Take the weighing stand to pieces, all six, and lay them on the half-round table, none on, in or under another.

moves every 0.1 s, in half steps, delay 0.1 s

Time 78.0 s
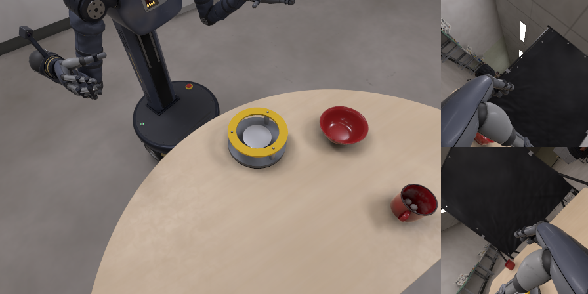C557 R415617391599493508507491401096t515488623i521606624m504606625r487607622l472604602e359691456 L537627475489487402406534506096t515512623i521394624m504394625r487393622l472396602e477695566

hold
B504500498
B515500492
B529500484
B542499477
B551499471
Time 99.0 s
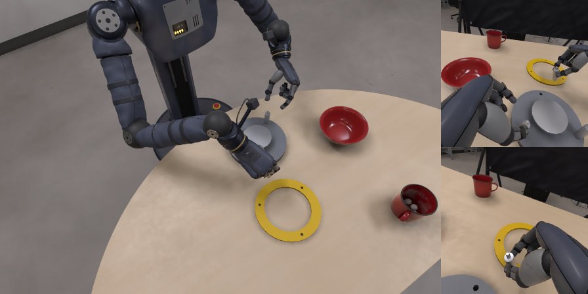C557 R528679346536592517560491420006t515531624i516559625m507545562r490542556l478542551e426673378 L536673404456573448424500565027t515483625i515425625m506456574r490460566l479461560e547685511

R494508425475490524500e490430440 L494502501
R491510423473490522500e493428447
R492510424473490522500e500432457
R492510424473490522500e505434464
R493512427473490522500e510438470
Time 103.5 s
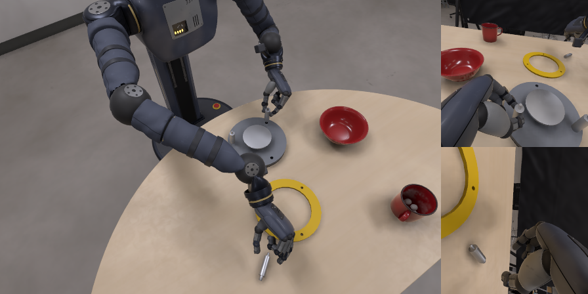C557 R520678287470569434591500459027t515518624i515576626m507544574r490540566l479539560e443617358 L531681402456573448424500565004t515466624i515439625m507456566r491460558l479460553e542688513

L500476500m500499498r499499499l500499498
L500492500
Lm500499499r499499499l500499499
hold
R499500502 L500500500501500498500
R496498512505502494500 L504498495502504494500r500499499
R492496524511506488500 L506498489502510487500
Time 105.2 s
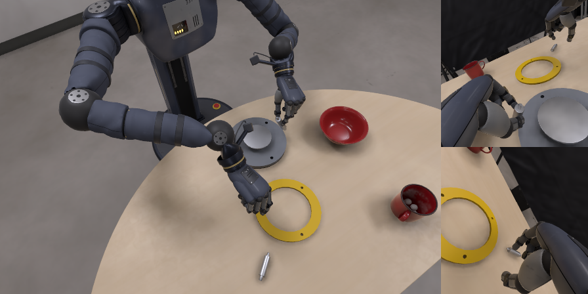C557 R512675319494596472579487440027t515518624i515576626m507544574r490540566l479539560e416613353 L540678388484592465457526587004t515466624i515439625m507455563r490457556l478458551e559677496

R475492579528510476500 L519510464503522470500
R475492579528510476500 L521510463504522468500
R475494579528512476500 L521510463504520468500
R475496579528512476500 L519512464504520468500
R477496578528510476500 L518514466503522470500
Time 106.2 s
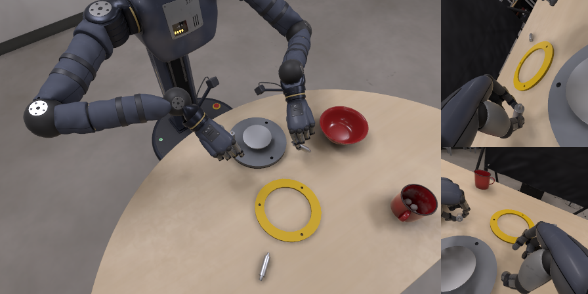C557 R501672362538591517558491419027t515518624i515576626m507544574r490540566l479539560e389622356 L552685369527592470512527595004t515466624i515439625m507455563r490457556l478458551e566666481

R480508563527510478500e465528516 L512520477504522468500
R482510557526510479500 L511520478504522468500
R486508542519508482500 L510520483504522468500
R491506528512506487500 L508520486504520468500
R496504515508502493500 L506520489504520468500
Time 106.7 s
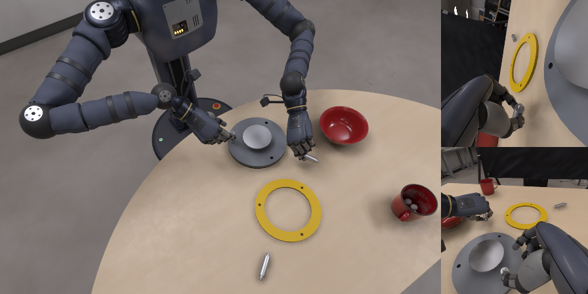C557 R497673378558576531549499413027t515518624i515576626m507544574r490540566l479539560e380630361 L556690363546582466538516591004t515466624i515439625m507455563r490457556l478458551e568662476

L504520491504522471500
L504520495504518475500
L501518498503514480500
L500520500501510488500
L500522500
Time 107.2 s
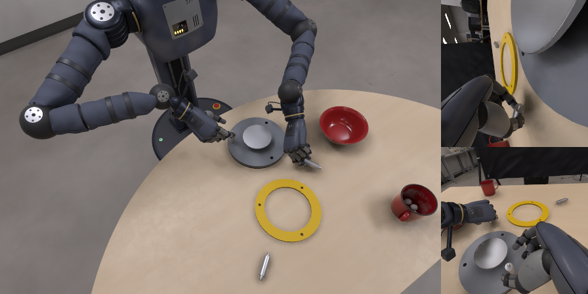C557 R496674380560573533548500412027t515518624i515576626m507544574r490540566l479539560e379631361 L558695360559570460555501583004t515466624i515439625m507455563r490457556l478458551e568661475

L499518502
hold
L500504500500500500500
hold
R502502501t500504501i500495500 Lt503487496i502512496
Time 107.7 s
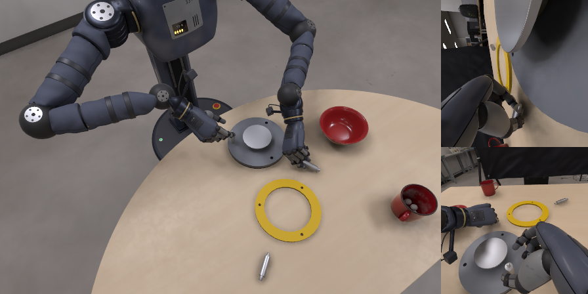C557 R496674380560573533548500412027t515518624i515576626m507544574r490540566l479539560e379631361 L558698360560568458557500582004t515466624i515439625m507455563r490457556l478458551e568662475

R509518504 Lt501496499i501504499
R514534508t500505500i500494500 L500502500t500501500i500499500
R512542507t500506500i500494500 Lt500502500i500498500
R508542503t500506500i500494500e502552514 L500500500t500503500i500497500
R503536502t500505500i500494500e491570528 Lt500504500i500496500
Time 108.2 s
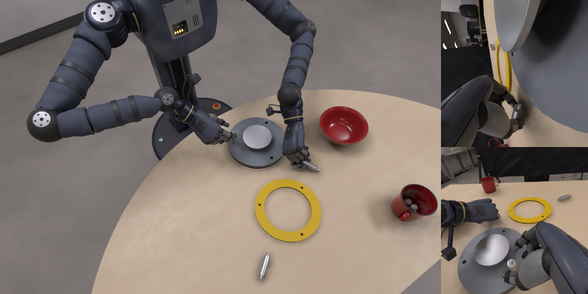C557 R498680381560573533548500412018t515524625i515569626m507544574r490540566l479539560e382635361 L558698360560568458557500582007t514468624i515437625m507455563r490457556l478458551e568662475

R498532499t500505500i500494500e485568534 L499494502t500512500i499487500m500502503r500500503l500502504
R498518499t500505500i500494500e492540521 L499478502t500512500m500500506r500501504l500501503
Rt500505500i501494500e497514508 L502458501i500493500m500500506r500502507l501502506
Ri500498500 L503434500m499500506r500501504l501501504
Rt500507498i501493498r500500499l500500499 L500422500m499501505r500499503l500500503
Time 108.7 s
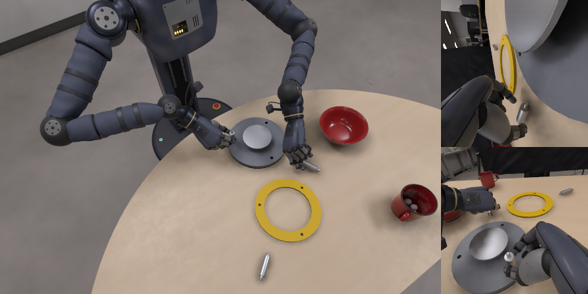C557 R499686382560573533548500412007t515531625i515561626m507544574r490540566l479539560e380648367 L558693360560568458557500582026t514481625i515424625m507455569r490459561l478460555e569660475

Rt501512496i502487495m500500497r500500497l500500497 L498430499r500500502l500500502
Rt502516494i503483493 L500450500t501500500m500500502r500500502
Ri503484494m500500497r500500497l501500497 L500474500
Rt502518494m500500497r500500497l501501497 Lr500501501l501500501
Rm500500497 Lr500501501
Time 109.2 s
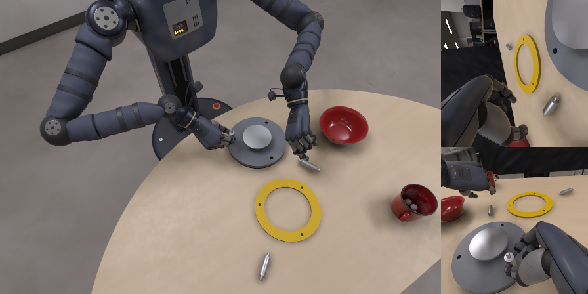C557 R499686382560573533548500412005t515532624i516559625m507544571r490540563l479539557e380648367 L558678360560568458557500582027t515482624i515424626m506456574r490459565l478461559e572653473

Rt502517495m500500497r500500497l500500498
R500494500i502484494m500500497l500500498
R500486500m500500497r500500497l500500498
R500476500
R500470500m500500497r499501498l500501499
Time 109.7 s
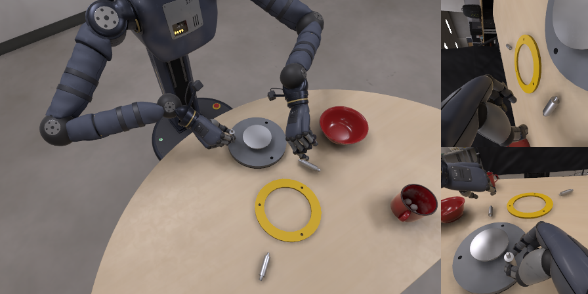C557 R499685382560573533548500412005t515532624i516559625m507544566r491540559l479540553e380647366 L558678360560568458557500582027t515482624i515424626m506456574r490460566l479461560e572653473

R500464500
R500464500
R500476500m500501499r500501499l500501499
hold
R500498500
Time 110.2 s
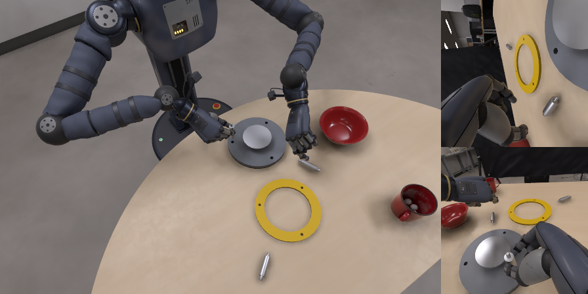C557 R499677382560573533548500412005t515532624i516559625m507545563r490541557l478541552e380644365 L558678360560568458557500582027t515482624i515424626m506456574r490460566l479461560e572653473

Rr500502499
R500500500499500502500 L500498503500498500500t500504500i500497500
R498500499495498506500 L499498504501496506500e503496500
R495502496490496510500 L495498506500492513500t500503500i500497500
R493504492485494516500 L493498510499488522500
R493504490480494523500 L489498514498484529500
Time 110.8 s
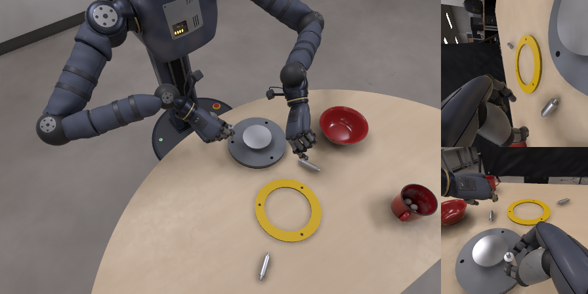C557 R498677381555578530550498413005t515532624i516559625m507545563r490543556l478541551e381643364 L557678361557572461553504585032t515486624i515421626m506456574r490460566l479461560e572653473

R490506487476492525500 L491496518500480530500
R487506488475492526500 L490496520499480532500
R485506486475492526500 L487496520499482532500
R484506488477492528500 L486498522499482532500
R484508485477492528500 L486498522499480532500
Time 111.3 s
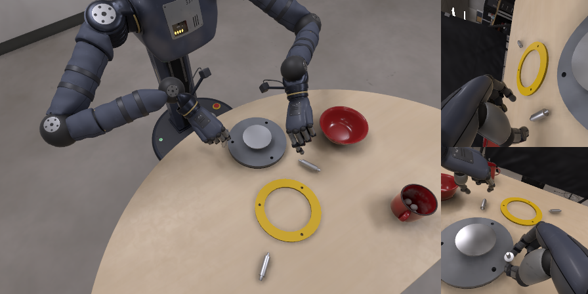C557 R494679377533593515557493418005t515532624i516559625m507545563r490543556l478541551e387640360 L553678367540586468535518592032t515486624i515421625m506456574r490460566l479461560e571657476

R484510485475492526500 L486498522499480532500
R484510485476492525500 L486498522500482533500
R484510485476492525500 L486498522502482531500
R485512484475492526500 L485498524500480530500
R485512484475492526500 L486498525499480532500
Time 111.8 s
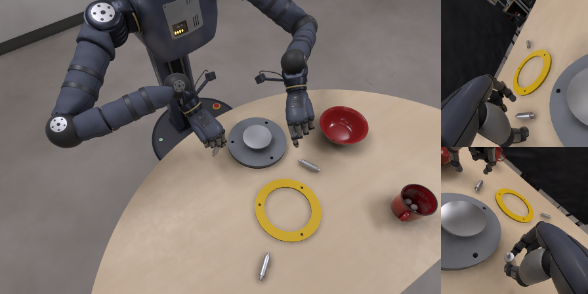C557 R488683372509599495565490425005t515532624i516559625m507545563r490543556l478541551e393637358 L549678373518595474512525596032t515486624i515421626m506456574r490460566l479461560e570661480

R484514485477492528500 L486500525499482532500
R485514486477492528500 L486500525499482532500
R487516488475492526500t503517495 L486502525499480532500
R487516488476492525500 L486502525499480532500
R487518490476492525500 L486502525499482532500
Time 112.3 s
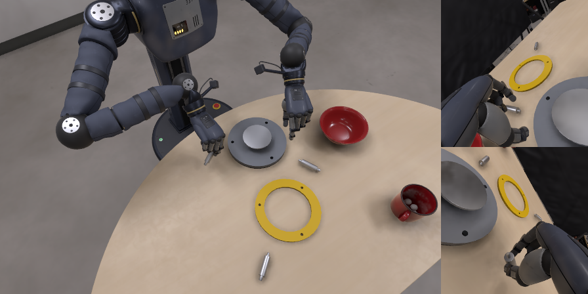C557 R483686367486595473573491432005t516532624i516559625m507545563r490543556l478541551e401636356 L544678380494596473486526596032t515486624i515421626m506456574r490460566l479461560e568667487

R489520492477492528500 L485502524499482532500e492512527
R490522493477492528500e546488495 L486504525502482531500
R494522495475492526500e554476491 L486506525502480531500
R495522496476492525500e559478495 L486506525499480532500
R497522498476492525500e561482499 L488506523499482532500
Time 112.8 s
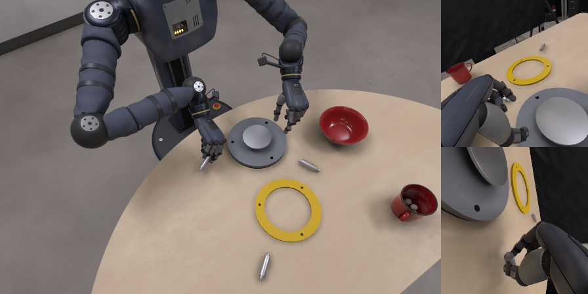C557 R480692364467581451580496440005t516532625i516559625m507545563r490543556l478541551e412634355 L539679386471591470463518591032t515486624i515421625m506456574r490460566l479461560e565671494

R498522499480494523500e562482501 L488508523499482532500
R499520502485496516500e553482503 L487510520499482532500
R499522502493498510500e536488502 L488510519499482532500
R500522500e519496502 L490508517500482527500
R500514500e507500500 L492508514499486522500
